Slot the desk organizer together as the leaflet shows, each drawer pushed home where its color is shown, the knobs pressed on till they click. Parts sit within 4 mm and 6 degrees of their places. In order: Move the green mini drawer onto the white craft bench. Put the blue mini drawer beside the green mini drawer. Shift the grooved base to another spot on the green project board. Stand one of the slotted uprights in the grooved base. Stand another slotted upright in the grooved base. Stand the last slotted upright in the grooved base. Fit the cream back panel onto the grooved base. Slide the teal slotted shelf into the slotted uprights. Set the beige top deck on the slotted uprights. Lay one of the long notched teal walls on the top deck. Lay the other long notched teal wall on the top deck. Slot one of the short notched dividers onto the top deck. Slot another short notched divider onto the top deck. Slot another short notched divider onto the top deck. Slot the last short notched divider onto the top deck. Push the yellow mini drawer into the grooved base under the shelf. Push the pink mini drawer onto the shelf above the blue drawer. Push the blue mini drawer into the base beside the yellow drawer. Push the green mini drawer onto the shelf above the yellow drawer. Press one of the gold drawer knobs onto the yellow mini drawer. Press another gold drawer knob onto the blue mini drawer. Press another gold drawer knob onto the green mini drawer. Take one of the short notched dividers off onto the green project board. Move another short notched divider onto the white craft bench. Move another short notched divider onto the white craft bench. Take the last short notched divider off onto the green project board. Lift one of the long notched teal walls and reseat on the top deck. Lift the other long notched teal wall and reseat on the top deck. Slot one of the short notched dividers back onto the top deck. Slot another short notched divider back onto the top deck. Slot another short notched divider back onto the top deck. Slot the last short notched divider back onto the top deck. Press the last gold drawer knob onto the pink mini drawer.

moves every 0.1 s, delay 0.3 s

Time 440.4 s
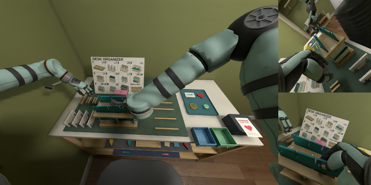C547 R478600318451587502515507599001t512530605i518543606m503545605e554515299 L418606345501600500400501506026t513480604i518442605m503442605e377543281

R501501499
R501501499
R501501499t504518493
R501502499
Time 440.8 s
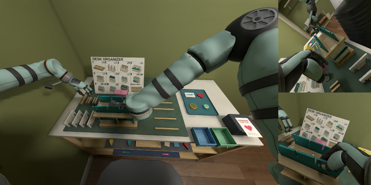C547 R477601318451587502515507599001t512530605i518543606m503545605e553516299 L418606345501600500400501506026t513480604i518442605m503442605e377543281

R502502499
R502501498
R502501498
R502502498
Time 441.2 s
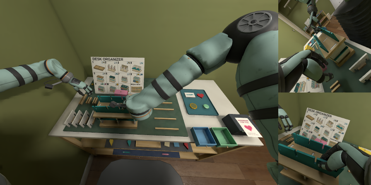C547 R477602318451587502515507599001t513530605i518543606m503545605e553517300 L418606345501600500400501506026t513480604i518442605m503442605e377543281

R502502499
R502501499
R502501499
R501501499
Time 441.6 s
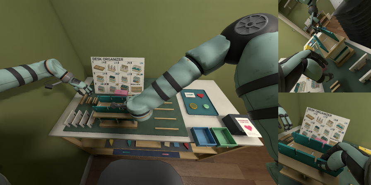C547 R478603318451587502515507599001t513530605i518542606m503546605e553518300 L418606345501600500400501506026t513480604i518442605m503442605e377543281

R501498499
hold
hold
R501499499
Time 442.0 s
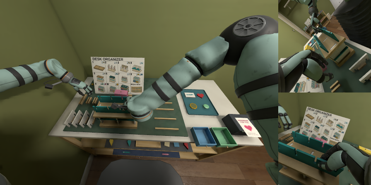C547 R478604318450587502515506599001t513530605i518542606m503546605e553519300 L418606345501600500400500506026t513480604i518442605m503442605e377543281

hold
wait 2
Rt501509497i499493497m500498499
Rt500499500i500501500m500501500
hold
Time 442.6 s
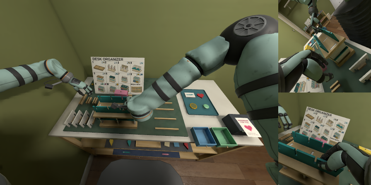C547 R478604318451587502515507599002t513530605i518543606m503546605e553518300 L418606345501600500400501506026t513480604i518442605m503442605e377543281

Rt500499500i500502500m500502500
Rt500498500i500502500m500502500
Rt500497500i500503500m500504500
Rt500493500i500512500m500509500
Rt500493500i500513500m500510500
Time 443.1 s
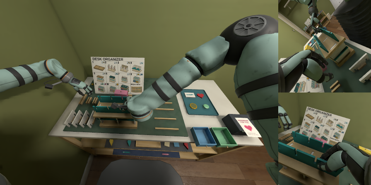C547 R478604318451587502515507599006t513528605i518545606m503547605e553518300 L418606345501600500400501506026t513480604i518442605m503442605e377543281

Rm500507500
Ri499504500
hold
Rt500500499
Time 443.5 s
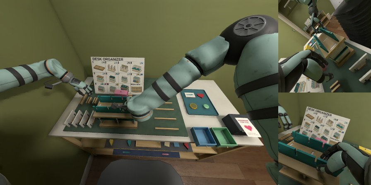C547 R478604318451587502515507599020t512522605i518554606m503555605e553518300 L418606345501600500400501506026t513480604i518442605m503442605e377543281

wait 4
R501497499 L501499498
R502494499 L502499497
R504490499 L502500494
R506486499 L501501491
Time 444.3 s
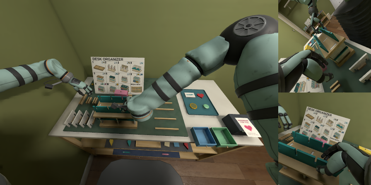C547 R478604318451587502515507599025t512520604i517558606m503558605e553518300 L418606345501600500400501506026t513480604i518442605m503442605e377543281

R510482499500500499500 L501502488
R515480501500499497500 L502504485
R521481504500499496500 L502506483
R526482507500499495500 L502507482
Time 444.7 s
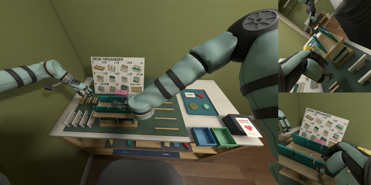C547 R479601318451587502515507599025t512520604i517558606m503558605e555516299 L418607343500600500400500506026t513480604i518442605m503442605e376543279

R532486510500498494500 L502507482
R536490513501498493500 L502507483
R537494514501498492500 L502508484
R537497513500498492500i500501500m500501500 L502508485
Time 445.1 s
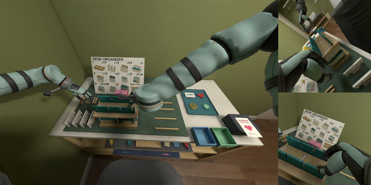C547 R488592320456590501514506599025t512520604i517558606m503558605e563508295 L419610336500600500400500506026t513480604i518442605m503442605e374543275

R537498514501498492500e517492489 L502508487500501500500
R536500515501499492500t500498501i500502500m500502500 L502509487
R536502515501499493500 L502509489
R537503516501499494500t500497500i500502500m500502500 L502510492
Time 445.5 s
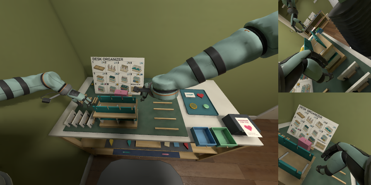C547 R504590326466594500511504599026t512520604i517558606m503558605e574504290 L419614330500600500400500506026t513480604i518442605m503442605e371543271

R537504518500499494500t500497500i500503500m500503500 L502511495
R536505518500499494500t500499500i500501500m500501500 L502512497
R535507518501499494500t500496500i500505500m500505500e521513498 L502512497
R535508518501499495500t501499500i500501500m500501500e524518499 L501512497
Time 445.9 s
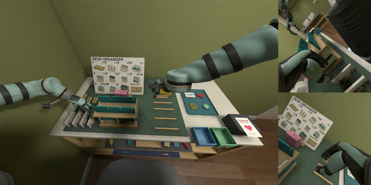C547 R520591333475597501509502600030t512518605i517560606m503560605e582502285 L419619325500600500400500507026t513480604i518442605m503442605e370544269

R536508517500499495500t501494500i500506500m500506500e522517498 L501512497
R534506516501499495500t500499500i500501500m500501500e518514498 L501511498
R529505513501499496500t500494500i500505500m500505500e515513499 L502509498
R523504510501499497500t500498500i500501500m500501500e512512499 L502506498
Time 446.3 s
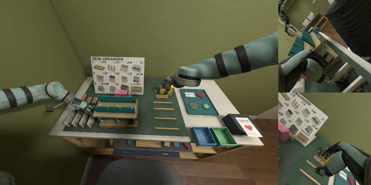C547 R536595341484599500507501600036t512515605i517564606m503564606e591507283 L420625324501600500400501507026t513480604i518442605m503442605e370546270

R516503507t500495500i500504500m500504500e507509500 L501504498
R510502504500500498500e502505501 L501503499
R505500502
hold
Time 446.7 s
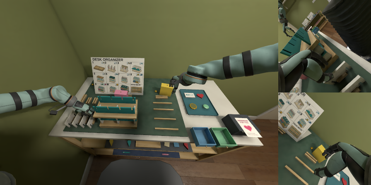C547 R548598347489599500506500600044t513511605i517567606m503567606e598513282 L420630324500600500400500507026t513480604i518442605m503442605e371549271

hold
hold
hold
hold
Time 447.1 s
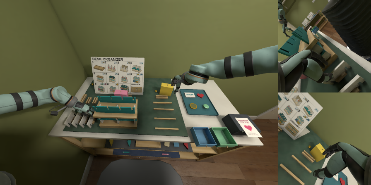C547 R552599349491600500506500600050t513508605i518570606m503570606e599514282 L420631324500600500400500507026t513480604i518442605m503442605e371550271

R500499499
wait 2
L500502498
L500506498
L501508499
L501510499
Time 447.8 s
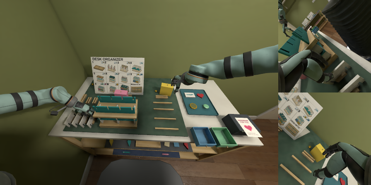C547 R552599349491600500506500600050t513508605i518570606m503570606e599514282 L420631324500600500400500507026t513480604i518442605m503442605e371550271

L500510499
L500509499
L501508499
L501507499
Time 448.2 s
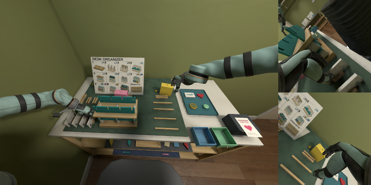C547 R551599349491600500506500600050t513508605i518570606m503570606e599514282 L420636324501600500400501507026t513480604i518442605m503442605e371552272

L500503499
hold
hold
hold
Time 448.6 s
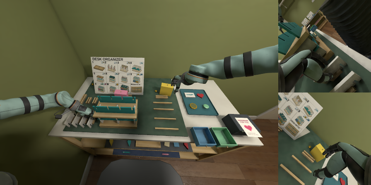C547 R551599349491600500506500600050t513508605i518570606m503570606e599514282 L420640324501600500400501507026t513480604i518442605m503442605e372555273

Lt500495500i500505500m500504500
L501499499
Li500505500m500504500
Lt500496500i500505500m500504500
Lt500496500i500505500m500504500
Lt500496500i500506500m500504500
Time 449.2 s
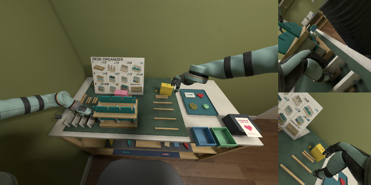C547 R552599349491600500506500600050t513508605i518570606m503570606e599514282 L420640324500600500400500507019t513477604i518445605m503444605e372555273

Lt499496500i500506500m500504500
Lt499496500i500506500m500504500
Lt500496500i500506499m500504500
Lt500501500i500502499m500505500
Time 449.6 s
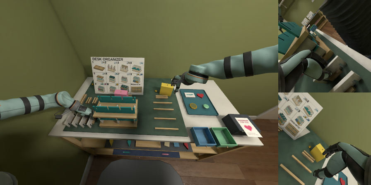C547 R551599349491600500506500600050t513508605i518570606m503570606e599514282 L420640324500600500400500507010t513472604i518451606m503449605e372555273

Lm500505500
Lt500497499i500502499m500501500
Lt501489497i499506498
Lt502483495i499509497m501501498
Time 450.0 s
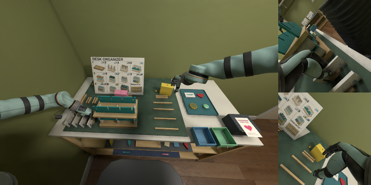C547 R551599349491600500506500600050t513508605i518570606m503570606e599514282 L420640324500600500400500507004t513471605i518455606m503454605e372555273

Lt502481493i499512495m501504497
L501497499t502483494m501505497
L501495499
L501492498
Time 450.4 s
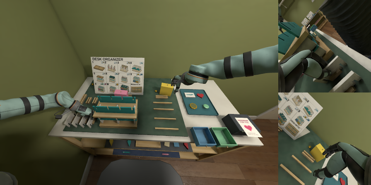C547 R551599349491600500506500600050t513508605i518570606m503570606e599514282 L420640324500600500400500507002t513469605i518456606m503454605e372555273

L501487498
L500480498
L500474498
L500467499
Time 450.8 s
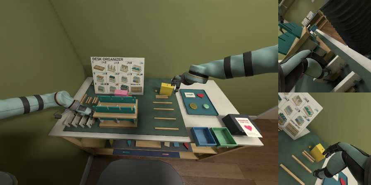C547 R552599349491600500506500600050t513508605i518570606m503570606e599514282 L420639324500600500400500507001t514469605i521456606m504455605e372554273

L499462500
L499458500
L500456499
L501456499
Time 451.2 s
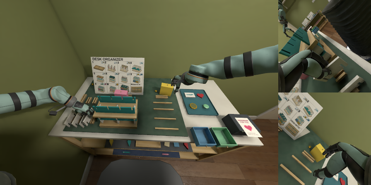C547 R552599349491600500506500600050t513508605i518570606m503570606e599514282 L420628324500600501400500507001t513469605i521457605m504454605e370548270

L502455499
L504456499
L509457499
L515461500
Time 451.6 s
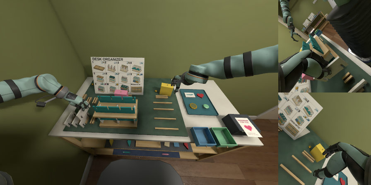C547 R552599349491600500506500600050t513508605i518570606m503570606e599514282 L419609324500600501400500507001t513469605i521457605m504454605e369539265

L522466502
L529473502e506493512
L535481501t503483493
L539488501
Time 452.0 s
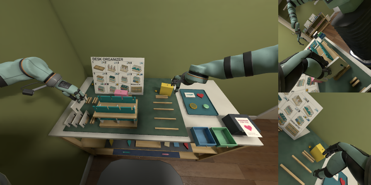C547 R552599349491600500506500600050t513508605i518570606m503570606e599514282 L423591324500600501400500507001t513469605i521457605m504454605e369534263

L543495500
L545497500
L545497501
L545498501
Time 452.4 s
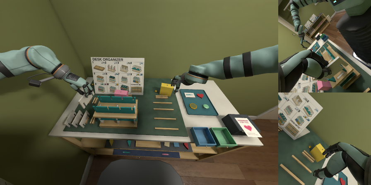C547 R552599349491600500506500600050t513508605i518570606m503570606e599514283 L437583325500600500400500507001t513469605i521457605m504454605e372532270

L544499501
L544499501t503483494i496512495
L544499501
L542499500e526499526
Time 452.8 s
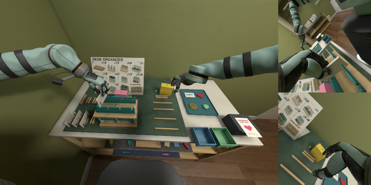C547 R551599349491600500506500600050t513508605i518570606m503570606e599514282 L457582325500600500400500507001t513469604i521457605m504454605e379534281

L539500500
L533503500
L526506499
L518508499
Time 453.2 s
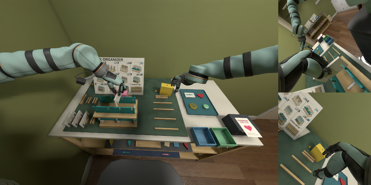C547 R551599349491600500506500600050t513508605i518570606m503570606e599514282 L476582325500600500400500507001t513469605i520457606m504454605e390534293

L511508499
L506507499
L503504499
L502502499
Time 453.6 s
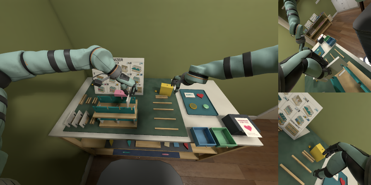C547 R551599349491600500506500600050t513508605i518570606m503570606e598514282 L487585326500600500400500507001t513469605i520457606m504454605e398535300

L501500499500499500500t504483493
hold
hold
hold
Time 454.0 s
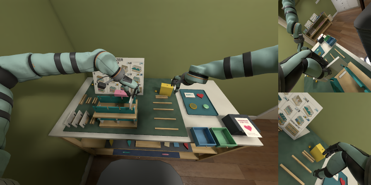C547 R551599349491600500506500600050t513508605i518570606m503570606e599514282 L490588326500600500400500507001t513469605i520457606m504454605e400537301

hold
L499499498
L498499498
hold
hold
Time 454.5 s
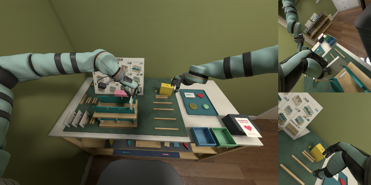C547 R551599349491600500506500600050t513508605i518570606m503570606e599514282 L490588326500600500400500506001t514469604i520457606m504454605e400537301

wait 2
L500500499500498499500
L500500499500496498500
L500500499500496498500
L500500499500496498500
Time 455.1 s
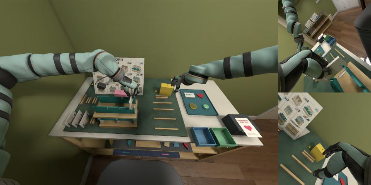C547 R551599349491600500506500600050t513508605i518570606m503570606e599514282 L489588326500600500400500506001t514469604i520457606m504454605e399537301

L500500499500496498500
L500501499
L500503499
L500504499
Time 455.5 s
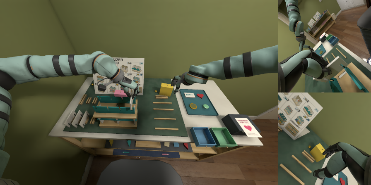C547 R551599349491600500506500600050t513508605i518570606m503570606e599514282 L490589326503600500400503500001t514469604i520457606m504454605e398538300

L500504499
L500504499
L500504498
L499504498
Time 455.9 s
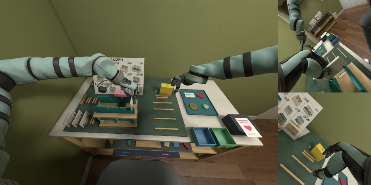C547 R551599349491600500506500600050t513508605i518570606m503570606e599514282 L490591326504600500400504499001t514469604i520457606m504454605e398539300

L499504498i497513494
L500504499
L500504499
L500504499t504482493i493513493
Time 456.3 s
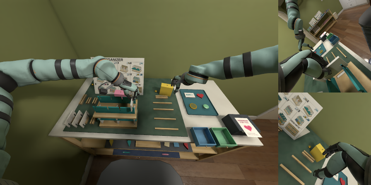C547 R551599349491600500506500600050t513508605i518570606m503570606e599514282 L490593326504600500400504499001t514469604i520457606m504454605e398540300

L500503499
hold
Li496512494
L500498498
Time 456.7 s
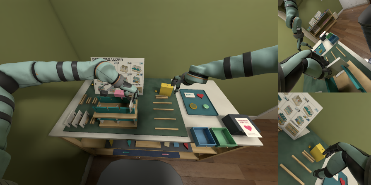C547 R551599349491600500506500600050t513508605i518570606m503570606e599514282 L490595326504600500400504499001t514470605i522458605m504454605e398541300

hold
hold
L500498499500499500500
L501499499501497501500
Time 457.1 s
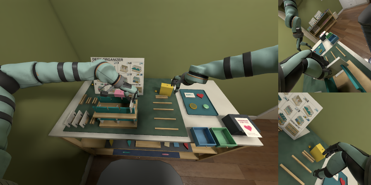C547 R551599349491600500506500600050t513508605i518570606m503570606e599514282 L490596326504600500400504499001t514470605i522458605m504455605e398541300

L501499499501497502500
L501499500501497502500
L501499500501497501500
L501499500501497501500
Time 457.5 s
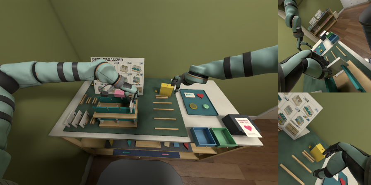C547 R551599349491600500506500600050t513508605i518570606m503570606e599514282 L490596326503600501400503496001t515470605i523459605m504455605e398541300

L500499499
L499500498
L499501499
L500501499
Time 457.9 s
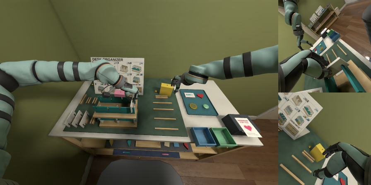C547 R551599349491600500506500600050t513508605i518570606m503570606e599514282 L490596326501600502400501492001t515470605i523459605m504454605e399540301

L500501499
hold
L500501499t505481493i494512494
hold
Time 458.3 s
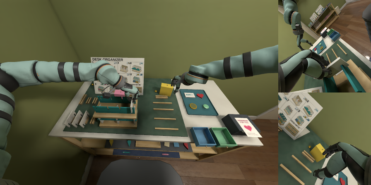C547 R551599349491600500506500600050t513508605i518570606m503570606e599514282 L490597326501600502400501492001t515470605i523459605m504454605e399540301

L499500499i496512495
Li502509497
hold
Lt504482493i500511496
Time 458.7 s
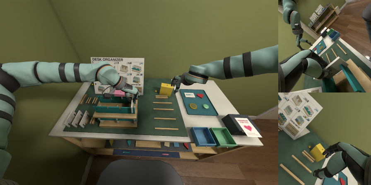C547 R551599349491600500506500600050t513508605i518570606m503570606e599514282 L490598326501600502400501492001t514470605i515457605m504455605e399540301

Lt503482493i498512494
hold
L500500499
L500501499t503482493i501511495m500506497
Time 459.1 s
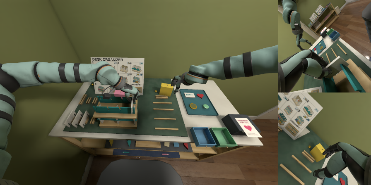C547 R551599349491600500506500600050t513508605i518570606m503570606e599514282 L490598326501600502400501492002t516469605i519456606m504454605e399540301

L500503498500499499500
L500504499
L500503499500500499500
L500503498
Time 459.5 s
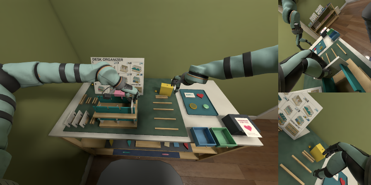C547 R551599349491600500506500600050t513508605i518570606m503570606e599514282 L490598326501600502400501492001t515469605i517456605m504454605e399541301

L500504498t501482493i497512495
L500504499
L500503499
L500503499
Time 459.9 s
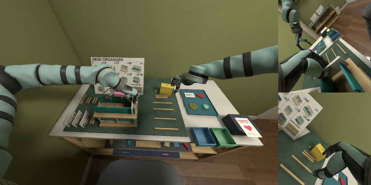C547 R551599349491600500506500600050t513508605i518570606m503570606e599514282 L490601326502600502400502491001t516469605i520457605m504454605e398542301

L500503499
L500502499i494512494
L500501499
L500501499
